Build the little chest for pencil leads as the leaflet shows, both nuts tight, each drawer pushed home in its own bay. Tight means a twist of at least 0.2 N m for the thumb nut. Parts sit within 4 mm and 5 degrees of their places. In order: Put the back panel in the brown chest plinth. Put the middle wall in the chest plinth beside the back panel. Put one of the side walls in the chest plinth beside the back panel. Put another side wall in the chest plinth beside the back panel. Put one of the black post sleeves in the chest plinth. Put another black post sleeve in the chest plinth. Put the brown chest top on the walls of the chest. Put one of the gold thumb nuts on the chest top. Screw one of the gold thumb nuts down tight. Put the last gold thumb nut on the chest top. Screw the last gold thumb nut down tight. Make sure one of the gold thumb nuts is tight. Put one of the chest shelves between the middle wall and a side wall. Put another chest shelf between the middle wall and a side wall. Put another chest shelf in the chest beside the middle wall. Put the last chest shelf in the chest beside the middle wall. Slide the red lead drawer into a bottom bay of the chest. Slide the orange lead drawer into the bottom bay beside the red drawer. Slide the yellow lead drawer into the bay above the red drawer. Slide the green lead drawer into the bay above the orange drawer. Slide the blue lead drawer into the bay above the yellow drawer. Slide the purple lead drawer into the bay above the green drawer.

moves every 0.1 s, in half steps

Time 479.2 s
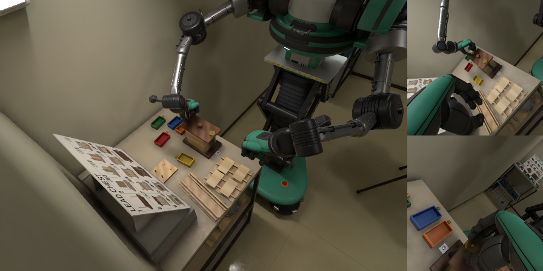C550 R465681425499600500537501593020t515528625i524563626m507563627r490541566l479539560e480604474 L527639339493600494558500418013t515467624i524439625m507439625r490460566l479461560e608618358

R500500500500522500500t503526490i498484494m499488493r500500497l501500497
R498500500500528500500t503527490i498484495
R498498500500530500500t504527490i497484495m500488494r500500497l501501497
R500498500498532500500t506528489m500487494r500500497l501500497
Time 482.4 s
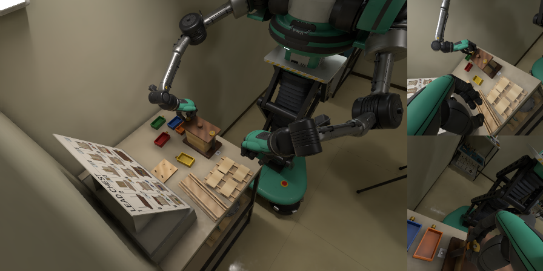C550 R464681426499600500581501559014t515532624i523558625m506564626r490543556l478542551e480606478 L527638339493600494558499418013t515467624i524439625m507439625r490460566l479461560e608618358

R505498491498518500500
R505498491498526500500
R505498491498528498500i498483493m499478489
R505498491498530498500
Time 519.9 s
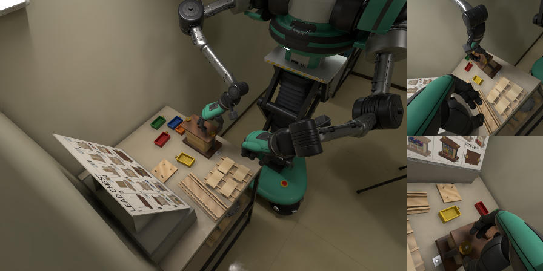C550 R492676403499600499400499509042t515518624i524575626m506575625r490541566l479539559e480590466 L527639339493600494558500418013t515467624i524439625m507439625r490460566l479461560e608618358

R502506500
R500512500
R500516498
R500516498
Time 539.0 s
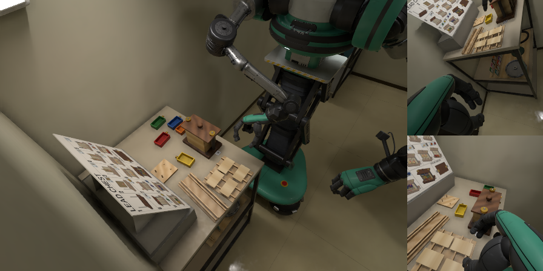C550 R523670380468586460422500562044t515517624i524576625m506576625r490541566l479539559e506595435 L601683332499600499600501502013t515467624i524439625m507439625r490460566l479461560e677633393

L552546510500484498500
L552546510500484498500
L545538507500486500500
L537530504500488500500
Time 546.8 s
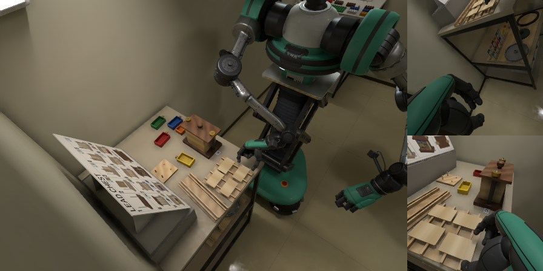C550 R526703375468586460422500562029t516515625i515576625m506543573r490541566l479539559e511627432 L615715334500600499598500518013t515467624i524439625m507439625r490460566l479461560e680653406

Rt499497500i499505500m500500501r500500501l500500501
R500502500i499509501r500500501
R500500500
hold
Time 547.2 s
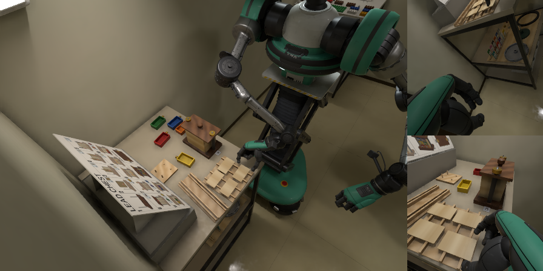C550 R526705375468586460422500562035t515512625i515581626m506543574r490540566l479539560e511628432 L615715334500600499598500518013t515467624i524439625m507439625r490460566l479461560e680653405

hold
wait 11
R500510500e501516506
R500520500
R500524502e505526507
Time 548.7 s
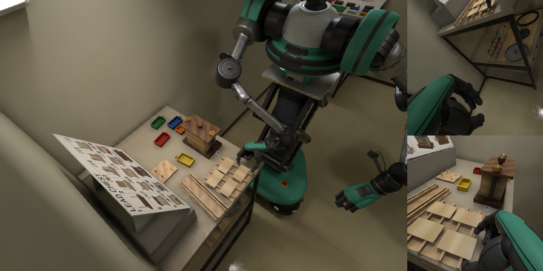C550 R526707375468586460422500562035t515512625i515581626m506543574r490540566l479539560e512631433 L615715334500600499598500518013t515467624i524439625m507439625r490460566l479461560e680653405

R500518502
R500510502
R500502500
hold
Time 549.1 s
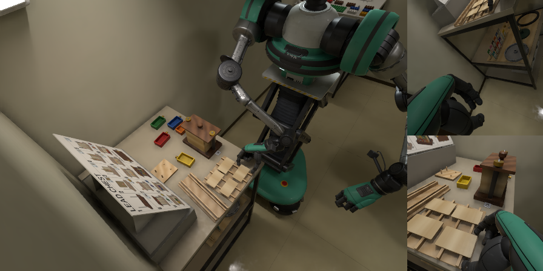C550 R526709375468586460422500562035t515512625i515581626m506543574r490540566l479539560e512633434 L615715334500600499598500518013t515467624i524439625m507439625r490460566l479461560e681653405

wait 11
Rt500503500i500498500
Rt500506500i500495500
hold
Rt500505500i500495500
Rt500504500i500494500
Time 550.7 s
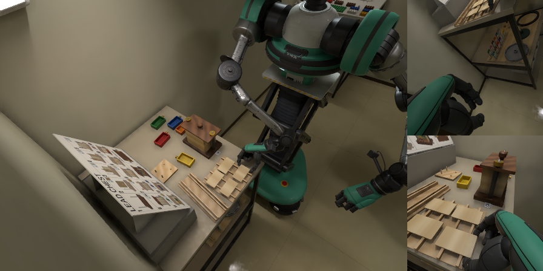C550 R526709375468586460422500562027t515518625i515576626m506543574r490540566l479539560e512633434 L615715334500600499598500518013t515467624i524439625m507439625r490460566l479461560e681653405

Rt500504500i500494500
Rt501503499i501496499
Rt501508498i501492498m500500498r500500498l500500498
Rt501512498i501489498m500500497r500500497l501500497
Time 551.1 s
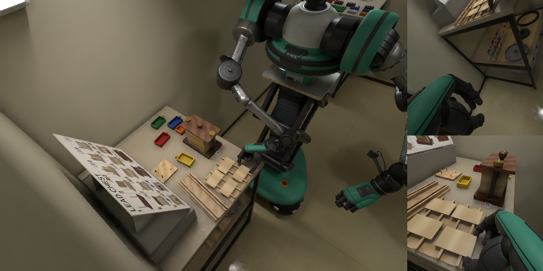C550 R526709375468586460422500562025t515519624i515574625m506543573r490540565l479539559e512633434 L615715334500600499598500518013t515467624i524439625m507439625r490460566l479461560e681653405

Rr500500497
Ri501489498m500500497r500500497l501501497
Ri501488498m500500497r500500497
Rm500500497l500500498
Rm500500497r500500497l500500498
hold
Rm500500497r500501497l500500498
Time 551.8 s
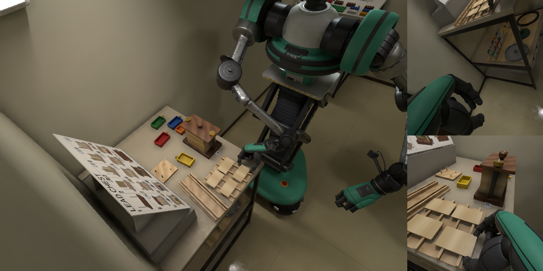C550 R526709375468586460422500562024t515519624i515574625m506543567r490540560l479540554e512633434 L615715334500600499598500518013t515467624i524439625m507439625r490460566l479461560e681653405

hold
Rm501500497r500501498l500501498
hold
hold
Rm500501499r500501499l500501499
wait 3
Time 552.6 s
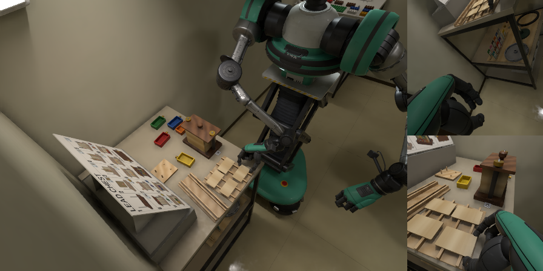C550 R526709375468586460422500562025t515519624i515574625m507544563r490542556l478542551e512633434 L615715334500600499598500518013t515467624i524439625m507439625r490460566l479461560e681653405

R500494502e497508506
R500488502
R502486502e493506509
R502482502
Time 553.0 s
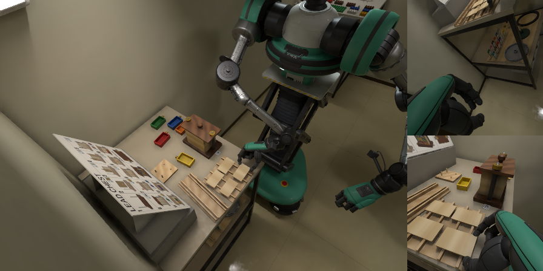C550 R527707375468586460422500562025t515519624i515574625m507544563r490542556l478542551e511634435 L615715334500600499598500518013t515467624i524439625m507439625r490460566l479461560e681653405

R500482504e493506509
R498482500
R498488500e497508508
R500490500t500512498m500501500r499501500
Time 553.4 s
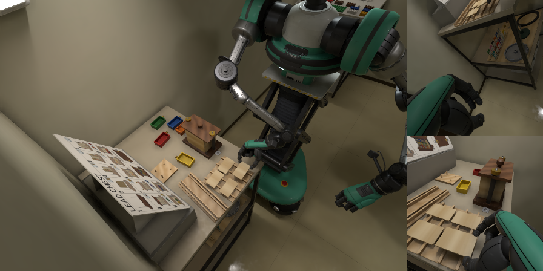C550 R526704376468586460422500562025t515519624i515574625m507544563r490542556l478542551e510635436 L615715334500600499598500518013t515467624i524439625m507439625r490460566l479461560e680653405

hold
hold
hold
hold
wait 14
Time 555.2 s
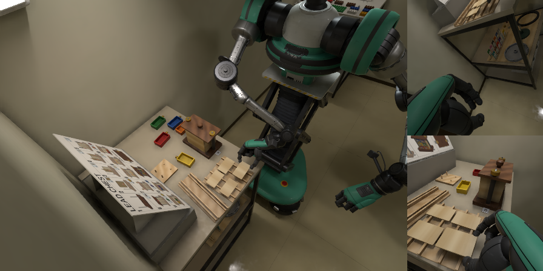C550 R526703376468586460422500562025t515519624i515574625m507545563r490543556l478542551e510636437 L615715334500600499598500518013t515467624i524439625m507439625r490460566l479461560e680653405

R503498508498502500500
R506494517
R508492529496502502500
R508492537495502505500e484490504
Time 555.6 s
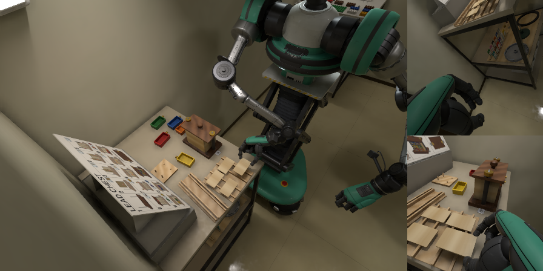C550 R528702380467585458423500563025t514519624i515574625m507545563r490543556l478542551e508636438 L615715334500600499598500518013t515467624i524439625m507439625r490460566l479461560e680653405

R509492541e484480498
R507492541496502502500e484478498
R505494542496502502500e486478500
R503494542498502502500e488476497
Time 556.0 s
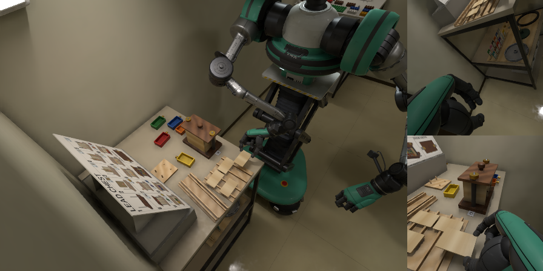C550 R529701389465583456423501564025t514519624i515574625m507545563r490543556l478542551e505632438 L615715334500600499598500518013t515467624i524439625m507439625r490460566l479461560e681653405

R501494544498502502500e488476497
R501496544498502502500e488478499
R499496544
R497498545
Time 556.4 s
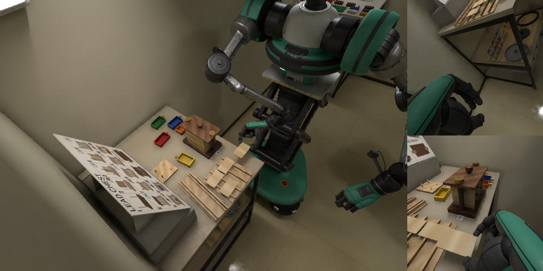C550 R529700399463581455424501564025t514519624i515574625m507545563r490543556l478542551e502627438 L615715334500600499598500518013t515467624i524439625m507439625r490460566l479461560e680653405

R495500545
R493500545
R491500543
R491500541
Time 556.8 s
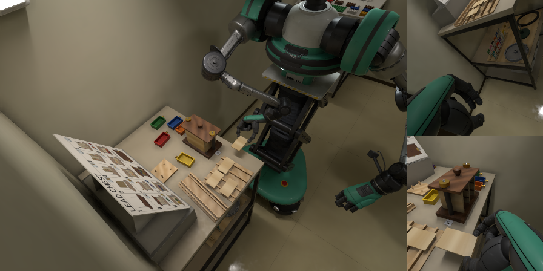C550 R528700409463582455423501564025t514519624i515574625m507545563r490543556l478542551e498628442 L615715334500600499598500518013t515467624i524439625m507439625r490460566l479461560e680653405

R487500540e483494512
R484500538
R482500536
R480500535
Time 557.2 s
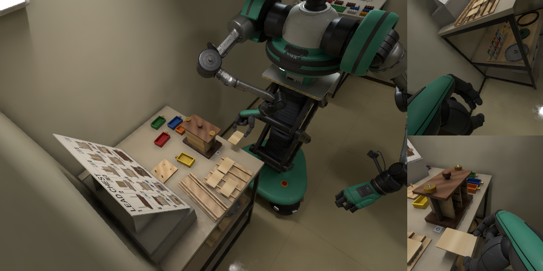C550 R524700417463582455424501564025t514519624i515574625m507545563r490543556l478542551e493626446 L615715334500600499598500518013t515467624i524439625m507439625r490460566l479461560e681653405

R478500533e483480512
R474500531e486468504
R472502532e488462501
R468504532e488464503
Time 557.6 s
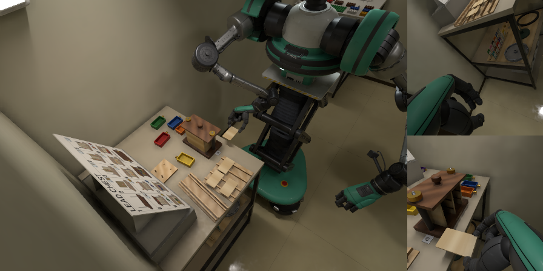C550 R518700424463581455423501564025t514519624i515574625m507545563r490543556l478542551e490620447 L615715334500600499598500518013t515467624i524439625m507439625r490460566l479461560e681653405

R465502530
R465500530
R465500530
R465502530
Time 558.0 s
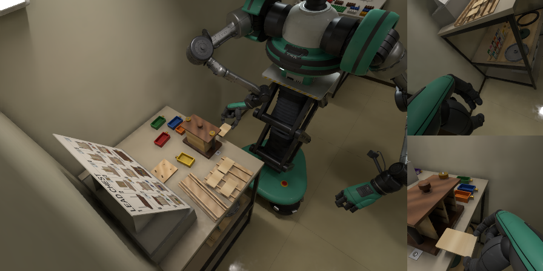C550 R510701431463582455424501564025t514519624i515574625m507545563r490543556l478542551e485615452 L615715334500600499598500518013t515467624i524439625m507439625r490460566l479461560e680653405

R471500526
R478498519
R484498514
R489500509
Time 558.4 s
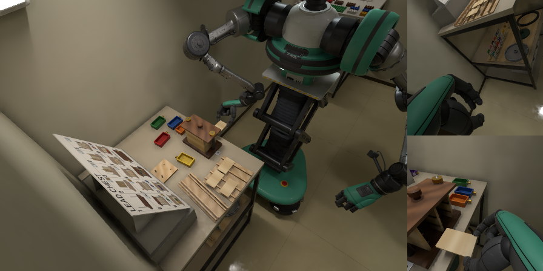C550 R506701435463582455424501564025t514519624i515574625m507545563r490543556l478542551e482612456 L615715334500600499598500518013t515467624i524439625m507439625r490460566l479461560e681653405

R495500507
hold
hold
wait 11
R498498498496500498500
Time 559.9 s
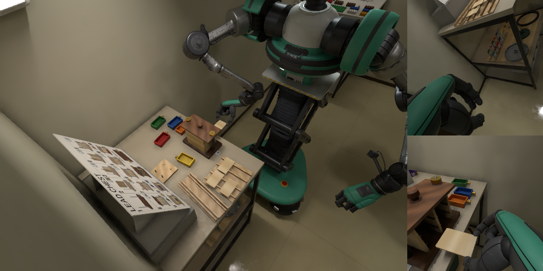C550 R505701435463582456424501565025t514519624i515574625m507545563r490543556l478542551e482612457 L615715334500600499598500518013t515467624i524439625m507439625r490460566l479461560e681653405

R496496498493500495500
R494496497491502491500
R494496497490502487500
R494496497488500485500
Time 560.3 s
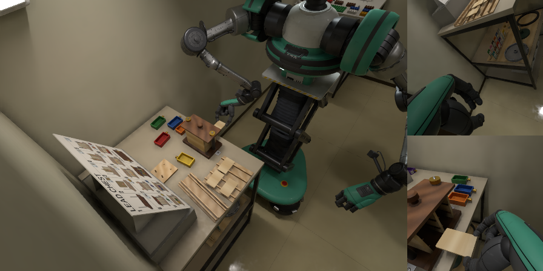C550 R504700434468581451425510565025t514519624i515574625m507545563r490543556l478542551e479609461 L615715334500600499598500518013t515467624i524439625m507439625r490460566l479461560e681653405

R493494495486500486500
R493496495486500486500
R493496495486500486500
R494496497488502487500
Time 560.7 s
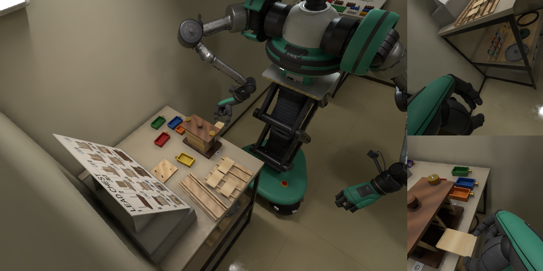C550 R503699433477578443427524563025t514519624i515574625m507545563r490543556l478542551e476605469 L615715334500600499598500518013t515467624i524439625m507439625r490460566l479461560e681653405

R496496498491502491500e490496535
R498498498493500493500e492504535
R498498498495500495500e493506529
hold
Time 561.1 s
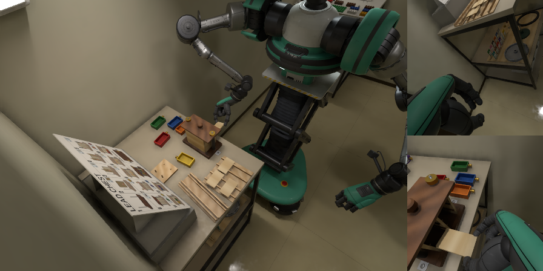C550 R503698432481576439429532563025t514519624i515574625m507545563r490543556l478542551e474605476 L615715334500600499598500518013t515467624i524439625m507439625r490460566l479461560e680653405

hold
hold
R500500500
hold
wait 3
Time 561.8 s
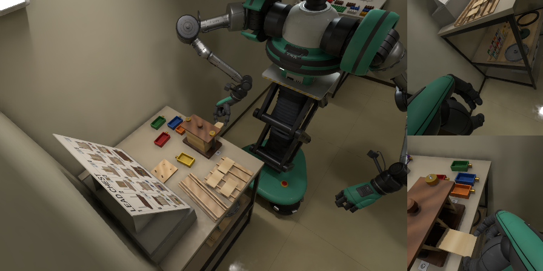C550 R503698432481576438429532562025t514519624i515574625m507545563r490543556l478542551e474605476 L615715334500600499598500518013t515467624i524439625m507439625r490460566l479461560e681653405

hold
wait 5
R498500498e499506510
R495500495
R495500493e498512514
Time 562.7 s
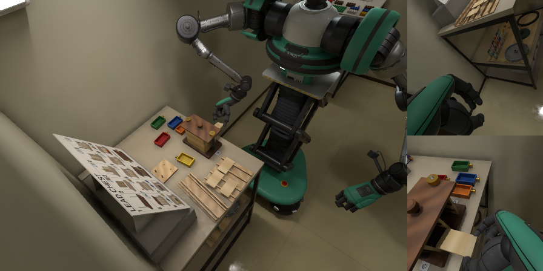C550 R502698431481576438429532562025t514519624i515574625m507545563r490543556l478542551e474606478 L615715334500600499598500518013t515467624i524439625m507439625r490460566l479461560e680652405

R495502493
R493502493
R493500491498500500500
R493500493
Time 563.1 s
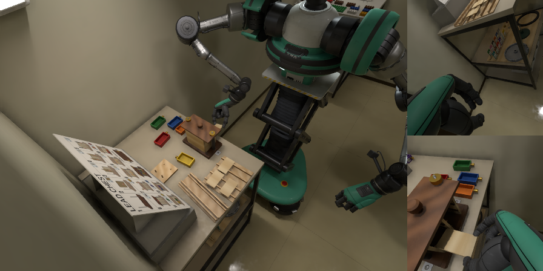C550 R501699429481576438429533562025t514519624i515574625m507545563r490543556l478542551e474607479 L615715334500600499598500518013t515467624i524439625m507439625r490460566l479461560e680653405

R493500495500502502500
R496500497
R498500496
hold
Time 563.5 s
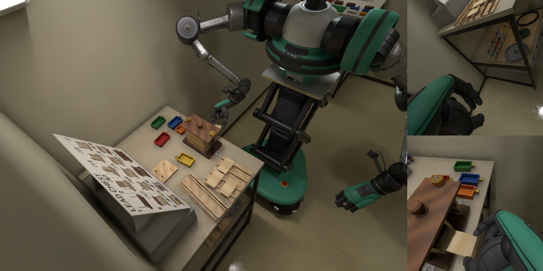C550 R500699429479576438429532563025t514519624i515574625m507545563r490543556l478542551e474607478 L615715334500600499598500518013t515467624i524439625m507439625r490460566l479461560e680653405

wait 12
R498498498
R495498495500500502500
R491500489
R488502485502500504500
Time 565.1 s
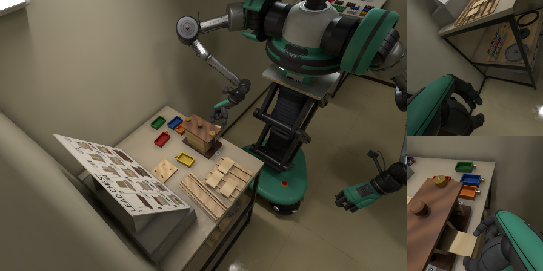C550 R499699427479576439429531563025t514519624i515574625m507545563r490543556l478542551e474607478 L615715334500600499598500518013t515467624i524439625m507439625r490460566l479461560e680653405

R488500485504500503500
R488500485504500503500
R488502483503500506500
R490502485503500506500
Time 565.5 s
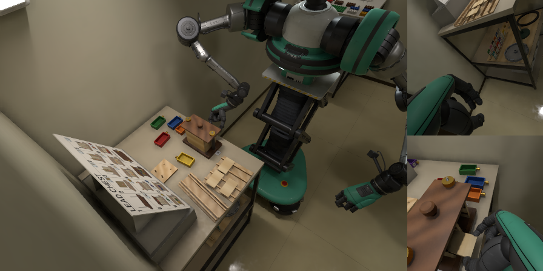C550 R496699424476577441428527564025t514519624i515574625m507545563r490543556l478542551e475607475 L615715334500600499598500518013t515467624i524439625m507439625r490460566l479461560e680653405

R490500487505500507500
R492502487507500509500
R495504489509500509500
R497504492509500511500
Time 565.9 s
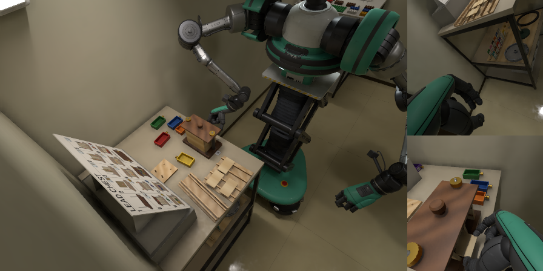C550 R494700421471578445427519565025t514519624i515574625m507545563r490543556l478542551e476608470 L615715334501600499598500518013t515467624i524439625m507439625r490460566l479461560e680653405

R497504492512500513500
R495502493512500513500
R495502495509500509500
R497502494507500507500
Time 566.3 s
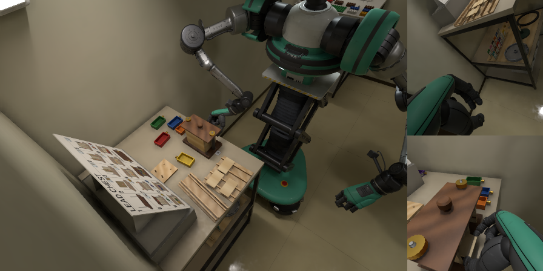C550 R493701420465580451425508566025t514519624i515574625m507545563r490543556l478542551e478610464 L615715334500600499598500518013t515467624i524439625m507439625r490460566l479461560e680653405

R500502496505500507500
R500502498503500506500
hold
hold
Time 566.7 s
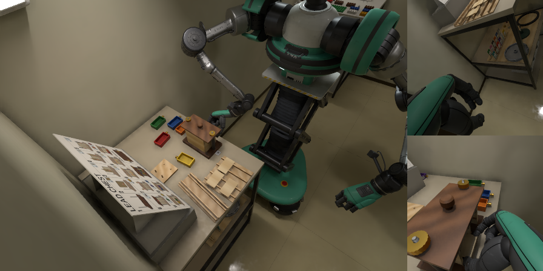C550 R492701420462579453425503566025t514519624i515574625m507545563r490543556l478542551e480611461 L615715334500600499598500518013t515467624i524439625m507439625r490460566l479461560e680653405

R500500500
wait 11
Rt501510498i502490498
Rt500504500i500496500
Rt500499500i500501500
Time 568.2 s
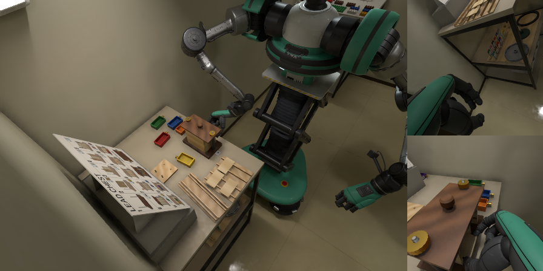C550 R492701420462579453425503566026t514519624i515574625m507545563r490543556l478542551e480611461 L615715334500600499598500518013t515467624i524439625m507439625r490460566l479461560e680653405

Rt500499500
Rt500498500i500502500
Rt500498500i500502500
Rt500496500i500504500m500500501
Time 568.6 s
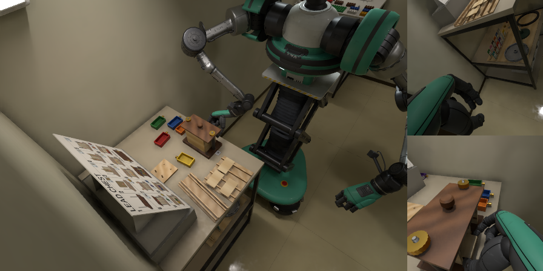C550 R492701420462579453425503566029t514517624i515577625m507545563r490543556l478542551e480611461 L615715334500600499598500518013t515467624i524439625m507439625r490460566l479461560e680653405

Rm500499505r500498504l500499501
Rt501497500m500499506r500499503l500498505
Rt501499500m500500506r500498507l500499504
Rm499500506l501499506
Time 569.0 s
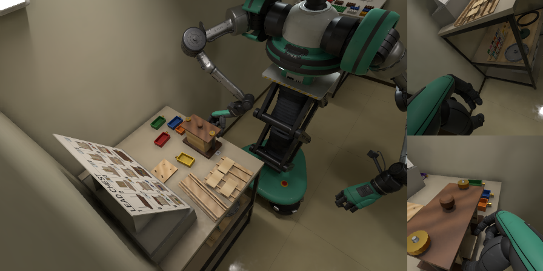C550 R492701420462579453425503566034t515513624i515580625m507544569r490541560l478540554e480611461 L615715334500600499598500518013t515467624i524439625m507439625r490460566l479461560e680653405

Rm499499505r500500504
Rr500500502l501499504
Rr500500502l500500502
hold
hold
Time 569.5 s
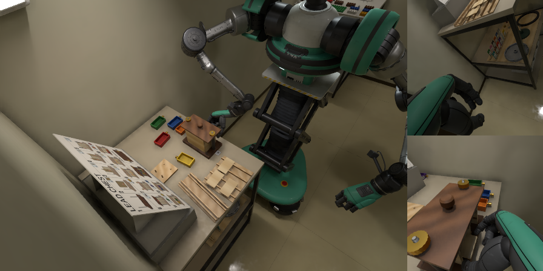C550 R493701420462579453425503566033t515513624i515580625m506543574r490540566l479539559e480611461 L615715334500600499598500518013t515467624i524439625m507439625r490460566l479461560e680653405

R504498503
R509498509
R512498513
R509498511
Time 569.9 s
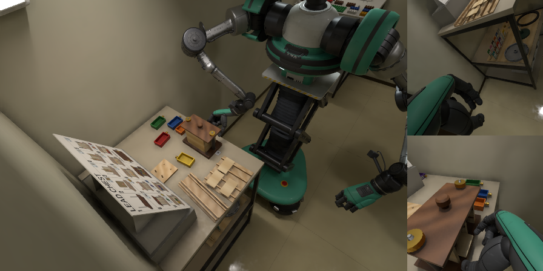C550 R494701421462579453425503566033t515513624i515580625m506543574r490540566l479539559e480611462 L615715334500600499598500518013t515467624i524439625m507439625r490460566l479461560e680653405

R507500507
hold
R500500500
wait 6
Rt500501500i500499500
Rt500507500i500493500
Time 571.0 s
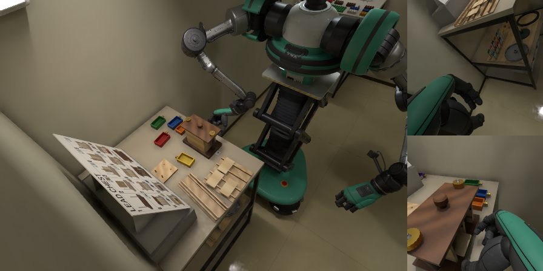C550 R495701422462579453425503566033t515513624i515580625m506543574r490540566l479539559e480612462 L615715334500600499598500518013t515467624i524439625m507439625r490460566l479461560e680653405

Rt500512500i500488500
R500502502t500512500i500488500
Rt500510500i500494500m500500501
R500500500t500503500i500495500
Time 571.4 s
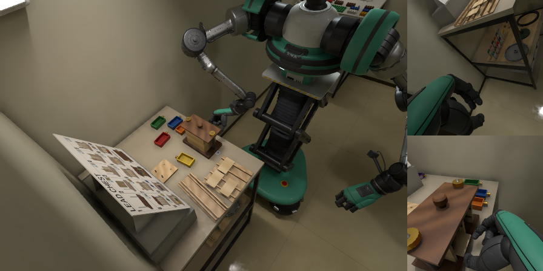C550 R495701422462579453425503566015t515526625i515568626m506543574r490540566l479539559e480612462 L615715334500600499598500518013t515467624i524439625m507439625r490460566l479461560e680653405

Ri500499500
Rt500503499i500494499m500500499
Rt500500499i500499500m500501500
Rt500504499i500495499
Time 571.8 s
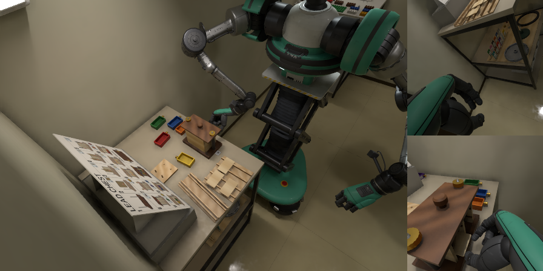C550 R495701422462579453425503566010t515529624i515565625m506543573r490540566l479539559e480612462 L615715334500600499598500518013t515467624i524439625m507439625r490460566l479461560e680653405

Rt501507498i501492498m500500498r500500497l500500498
R500500500t501511498i502489497m500500497l501500497
R500500498t500497501i500503501m501500500r501500500l501500499
R498500496t499494502i499507502m500500502r500500502l500500502
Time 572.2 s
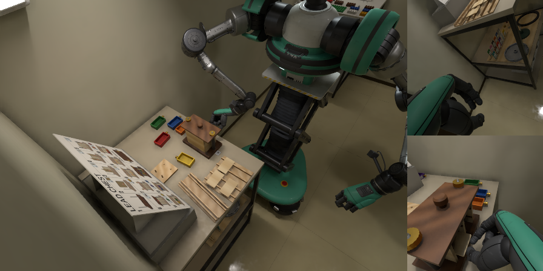C550 R495701422462579453425503566000t516536622i517557623m506544572r490540563l479539557e480612461 L615715334500600499598500518013t515467624i524439625m507439625r490460566l479461560e680653405

R495500495r500500502l500500502
R493500493r500500502
R493500493r500500501
R493500493
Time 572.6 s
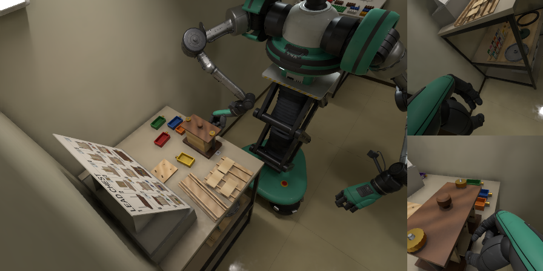C550 R494702420462579453425503566010t515529624i516564625m506544574r490540566l479539559e480612461 L615715334500600499598500518013t515467624i524439625m507439625r490460566l479461560e680653405

R493500493
R493500495
R496500497
R496500497
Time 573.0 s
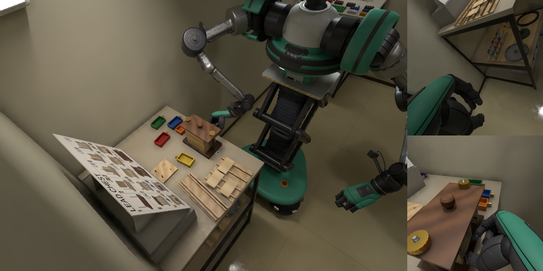C550 R492702419462579453425503566010t515528624i516564625m506544574r490540566l479539559e480611461 L615715334500600499598500518013t515467624i524439625m507439625r490460566l479461560e680653405

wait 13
R500498498
hold
R498500498
R498500498
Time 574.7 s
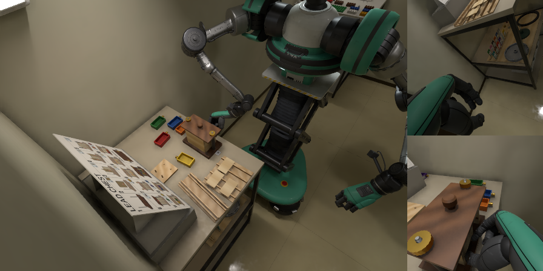C550 R492702419462579453425503566010t514528624i516564625m506544574r490540566l479539559e480611461 L615715334500600499598500518013t515467624i524439625m507439625r490460566l479461560e680653405

Rt501501500
hold
hold
hold
Rt502501500
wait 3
R507500505t503501500
R515498510
R522498514t501500500
